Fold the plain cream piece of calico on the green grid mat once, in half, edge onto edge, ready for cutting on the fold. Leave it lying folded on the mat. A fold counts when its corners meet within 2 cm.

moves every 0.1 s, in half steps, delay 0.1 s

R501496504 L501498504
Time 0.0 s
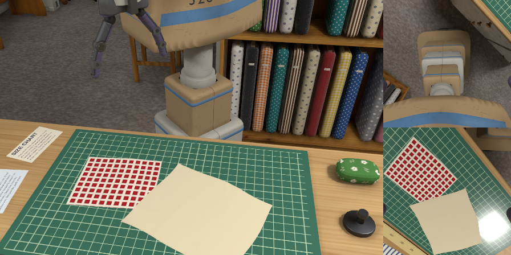C538 R471583408500600500581500559126t500426646i500574647e426505442 L538561465500600500419500441126t500575646i500426647e555499527

R500496503
R496496501499502498500
R486496498498504497500
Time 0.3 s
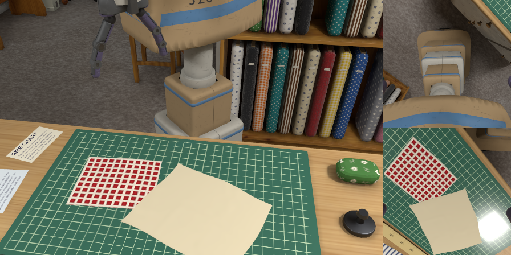C538 R471582408500600500581500559126t500426646i500574647e426505442 L538561465500600500419500441126t500575646i500426647e555499527

R477496495498504494500
R466494490497506492500
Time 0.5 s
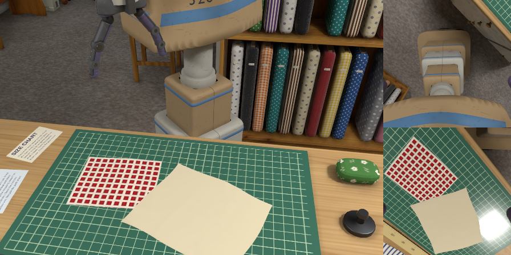C538 R469582408501600500582499558126t500426646i500574647e424505442 L538561465500600500419500441126t500575646i500426647e555499527

R459496488496508488500e454516515
R453502489497508485500e447522518
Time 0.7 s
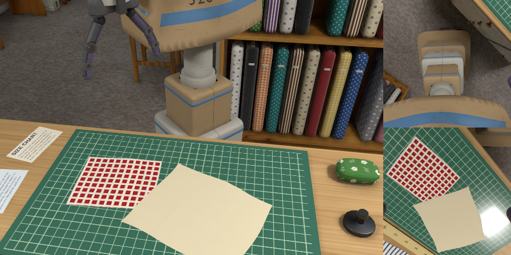C538 R465582406505600498583497556126t500426646i500574647e418508444 L538561465500600500419500441126t500575646i500426647e555499527

R450508492498508484500
R449516495498508484500
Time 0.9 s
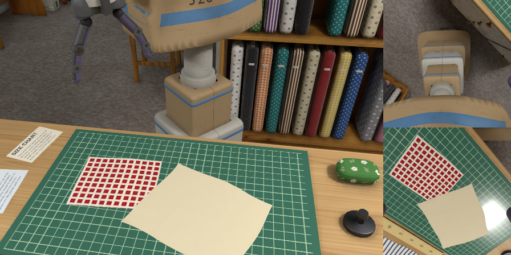C538 R461582405510599498584493554126t500426646i500574647e414509446 L538561465500600500419500441126t500575646i500426647e555499527

R452524498499506481500e433554513
R461534501499502478500e435562512
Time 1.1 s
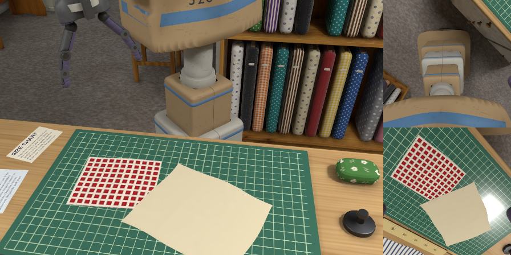C538 R456584404516599497585488551126t500426646i500574647e407514447 L538561465500600500419500441126t500575646i500426647e555499527

R472546505502498476500
R490556510504492475500
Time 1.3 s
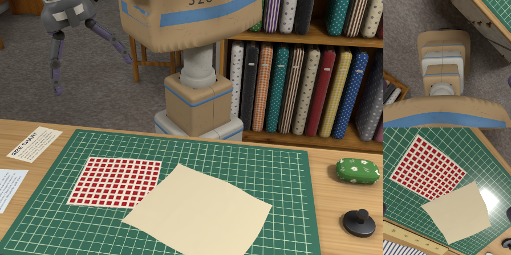C538 R452588403524597497584481550126t500426646i500574647e400520449 L538561465500600500419500441126t500575646i500426647e556499527

R509562513504486475500e461592486
R530564515504480475500e473600475
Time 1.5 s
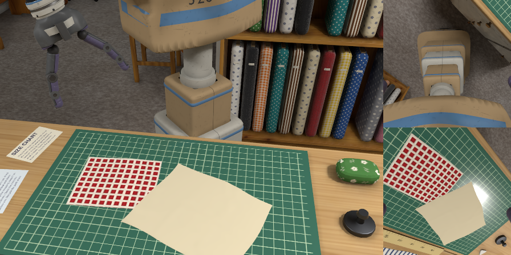C538 R451595404536593500579470553126t500426646i500574647e392534448 L538561465500600500419500441126t500575646i500426647e556499527

R550566518504474475500e489602464
R571564520505470477500e505598452
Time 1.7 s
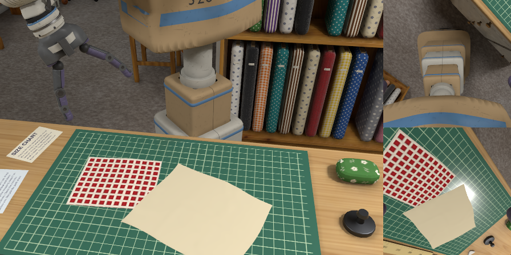C538 R455602406544590505571462558126t500426646i500574647e391545444 L538561465500600500419500441126t500575646i500426647e556499527

R590562522505464477500e526590440
R601554524505460479500e544580434
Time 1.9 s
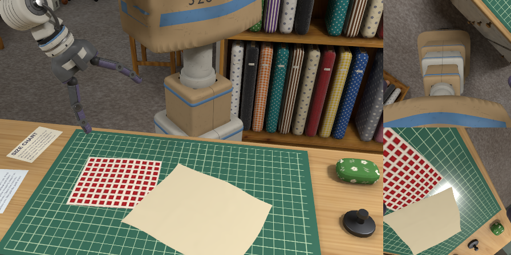C538 R460608407549586510564456563126t500426646i500574647e391550442 L538561465500600500419500441126t500575646i500426647e556499527

R605546526503458483500e560562430 Le495502496
R600538526499458488500e567540432
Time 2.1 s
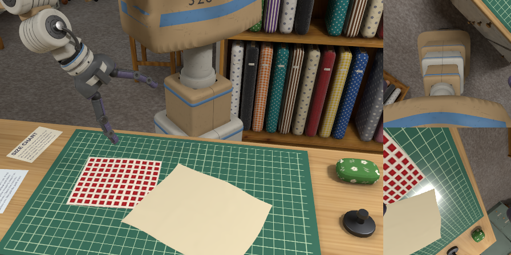C538 R471614409554582520550450571126t500426646i500574647e396558434 L538561465500600500419500441126t500575646i500426647e556499527

R595528526494456495500e578518434
R584526524490456503500e586498438
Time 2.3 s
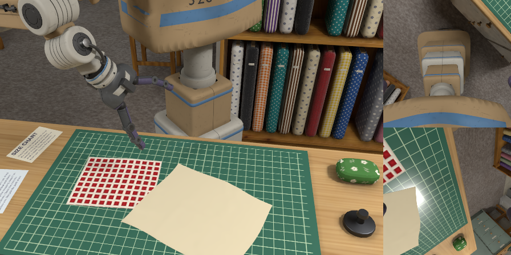C538 R482618412554579528536448578126t500426646i500574647e403563427 L538561465500600500419500441126t500575646i500426647e556499527

R572520517485456506500e588482441
R556516509480456510500e587466453
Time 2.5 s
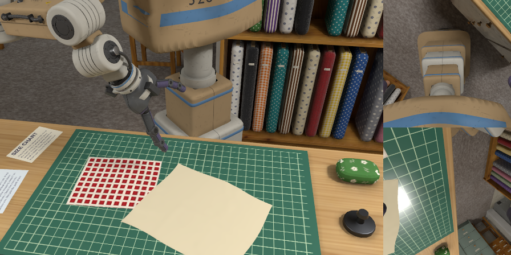C538 R493622415547581535520452585126t500426646i500574647e416562418 L538561465500600500419500441126t500575646i500426647e555499527

R540510498476460515500e584452462
R525504487473464517500e577444474
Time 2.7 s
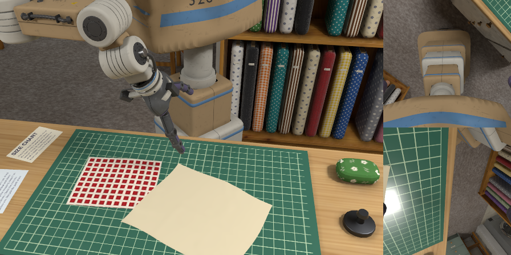C538 R497624415540584536510457590126t500426646i500574647e421560415 L538561465500600500419500441126t500575646i500426647e555499527

R514500478471468518500e573440485
R504494468471472521500e567438491
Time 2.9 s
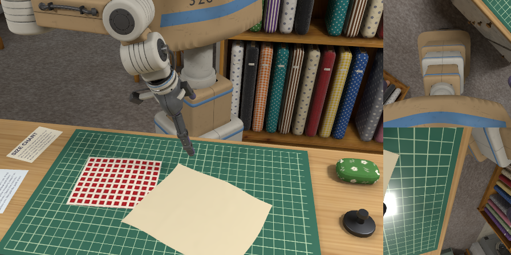C538 R499625413531589533500466594126t500426646i500574647e429555413 L538561465500600500419500441126t500575646i500426647e555499527

R495486459469478522500e559438500
R490480455470482519500e551440505
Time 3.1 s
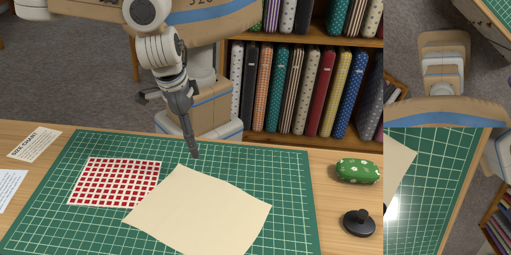C538 R500625410521594526492475596126t500426646i500574647e436548412 L538561465500600500419500441126t500575646i500426647e555498527

R487476458471484518500e543440511
R485476462476488517500e535450512
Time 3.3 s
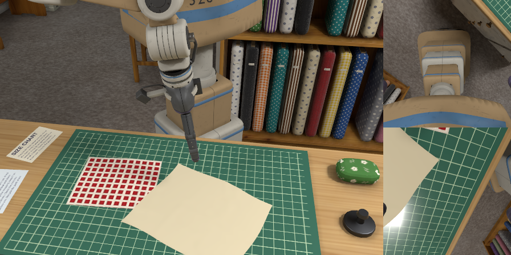C538 R498622403511598515485487598126t500426646i500574647e443538413 L538561465500600500419500441126t500575646i500426647e555499527

R484476464479492515500e530462511
R489478471484494512500e523468511
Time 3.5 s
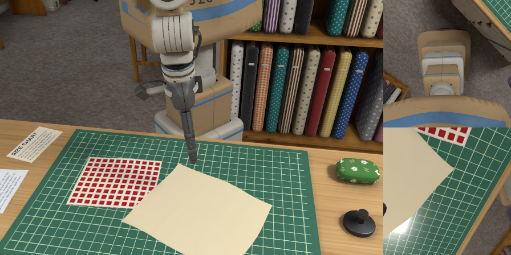C538 R496620399505600507482494598126t500426646i500574647e446534414 L538561465500600500419500441126t500575646i500426647e555499527

R490482480489496508500
R496488491494498505500
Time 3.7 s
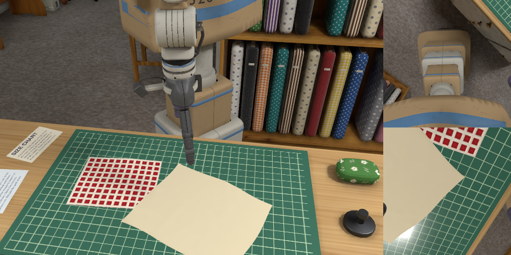C538 R495619396502600503481498598126t500426646i500574647e447532415 L538561465500600500419500441126t500575646i500426647e555499527

hold
hold
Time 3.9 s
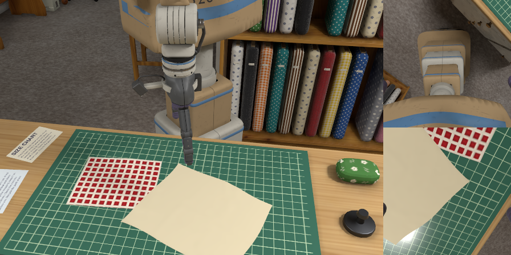C538 R495618394500600500480500598126t500426646i500574647e448531415 L538561465500600500419500441126t500575646i500426647e555499527

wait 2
R499496506
R500494507
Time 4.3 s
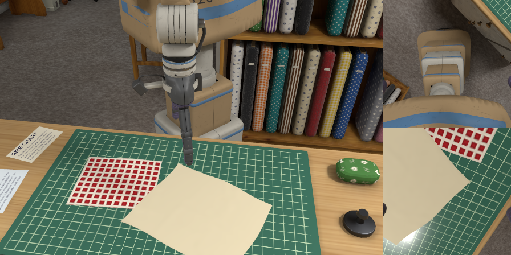C538 R495618394500600500480500598126t500426646i500574647e448531415 L538561465500600500419500441126t500575646i500426647e555499527

R500494507
hold
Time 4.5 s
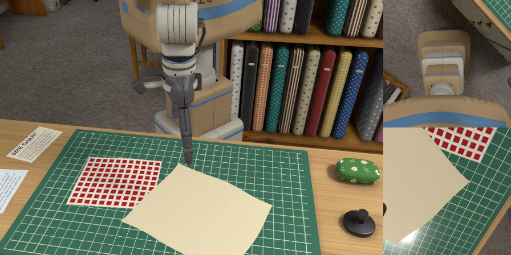C538 R495617395500600500480500598126t500426646i500574647e448531415 L538561465500600500419500441126t500575646i500426647e555499527

R501496504
hold
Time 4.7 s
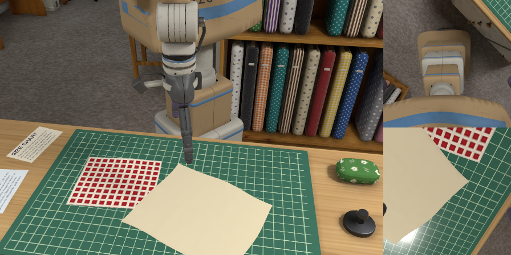C538 R495617395500600500480500598126t500426646i500574647e447531415 L538561465500600500419500441126t500575646i500426647e555499527

R501498504t500503500i500497500
R499510506t500512500i500488500
R499526506
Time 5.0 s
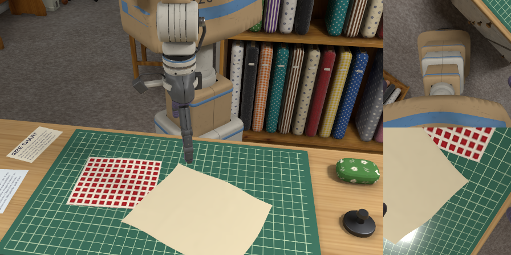C538 R495617395500600500480500598126t500427646i500572647e448531415 L538561465500600500419500441126t500575646i500426647e555499527

R497534507t500510500i500489500
R499534508t500507499i500490499
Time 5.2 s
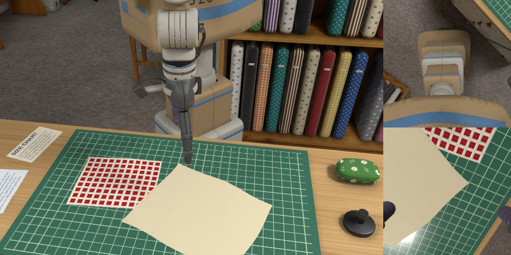C538 R494622395500600500480500598108t500438646i500562647e448534414 L538561465500600500419500441126t500575646i500426647e555499527

R499532508t500506500i500489500
R499532508t500506500i500489500
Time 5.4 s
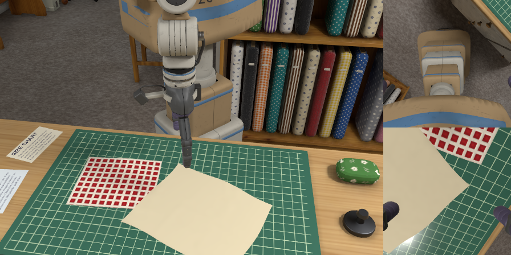C538 R494626396500600500480500598097t500442646i500555647e448536414 L538561465500600500419500441126t500575646i500426647e555499527

R499530508t500506500i500488500
R499530508t500507500i500488500
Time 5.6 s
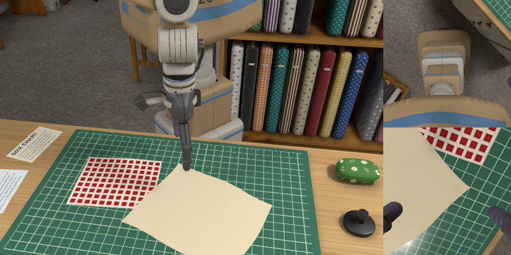C538 R494629397500600500480500598087t500445646i500549647e448538413 L538561465500600500419500441126t500575646i500426647e555499527

R499528506t500507500i500488500
R497526507t500508500i500488500
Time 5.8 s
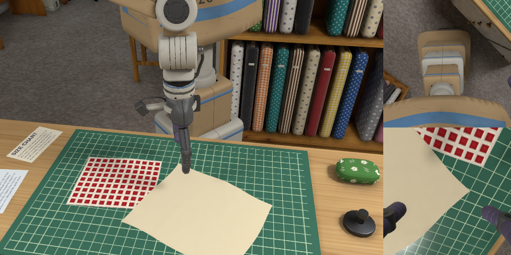C538 R494633397500600500480500598076t500450646i500542647e448539412 L538561465500600500419500441126t500575646i500426647e555499527

R497524507t500508500i500488500
R499524508t500508500i500488500e500526493
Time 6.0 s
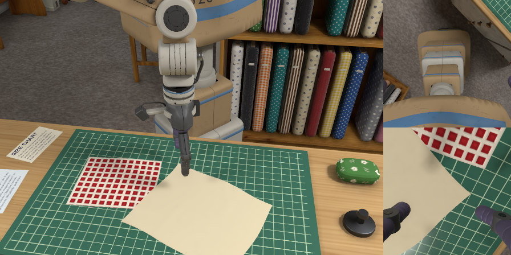C538 R494636397500600500480500598064t500455646i500535647e448541412 L538561465500600500419500441126t500575646i500426647e555499527

R499520506t500508500i500488500
R499518506t500511500i500488500
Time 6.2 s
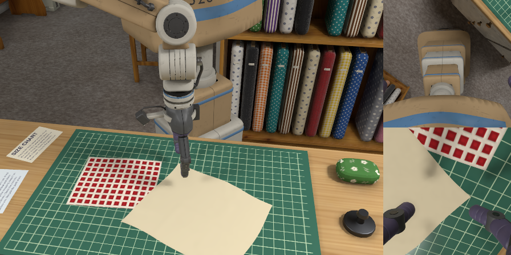C538 R494638398500600500480500598053t500459646i500528647e448544411 L538561465500600500419500441126t500575646i500426647e555498527

R499514506t500512500i500494500
R501510504t500512500i500495500
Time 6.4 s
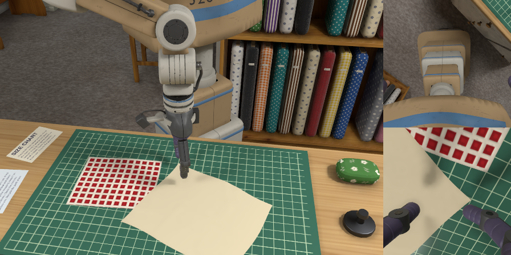C538 R493640398500600500480500598042t500464646i500523647e448544411 L538561465500600500419500441126t500575646i500426647e555498527

R501506504t500512500
Rt500504499i500492498
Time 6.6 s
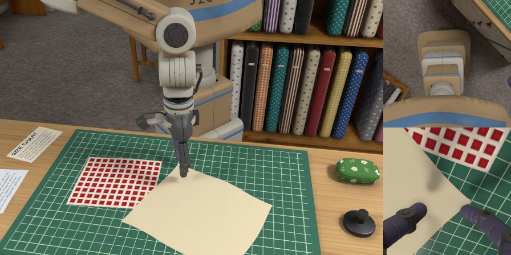C538 R494641398500600500480500598033t500472646i500521647e448545411 L538561465500600500419500441126t500575646i500426647e555498527

Rt500503500i500499500
R500496503t500505499i500493498
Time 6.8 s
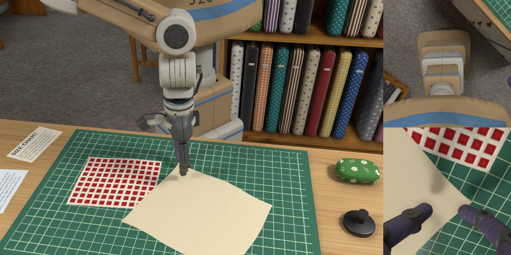C538 R494641398500600500480500598026t500476646i500518646e448546411 L538561465500600500419500441126t500575646i500426647e555498527

Rt500512497i500486495
Rt500503500i500503500
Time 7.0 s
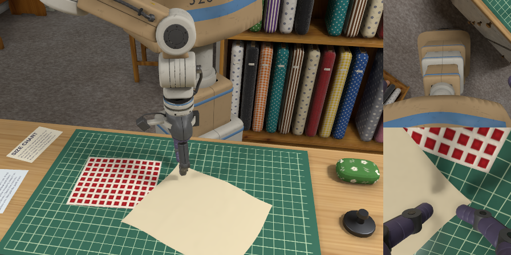C538 R493641398500600500480500598021t500478646i500516646e448546411 L538561465500600500419500441126t500575646i500426647e555498527

Rt500499501
R498496501i500510503
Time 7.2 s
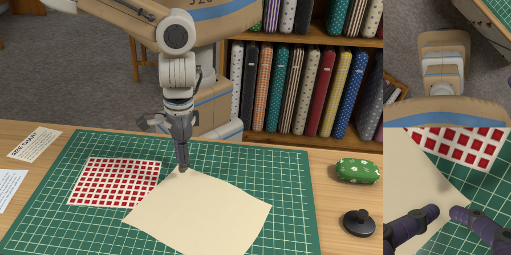C538 R493641398500600500480500598013t500483645i500512644e448546411 L538561465500600500419500441126t500575646i500426647e555498527

hold
hold
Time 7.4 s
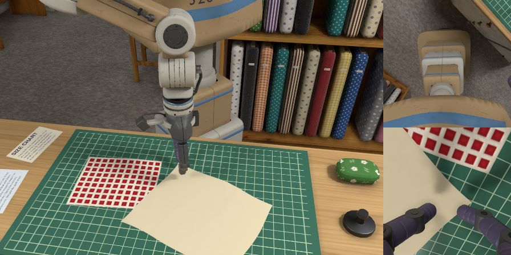C538 R493641398500600500480500598022t500480646i500519646e448546411 L538561465500600500419500441126t500575646i500426647e555498527

hold
R501508502
R501518502
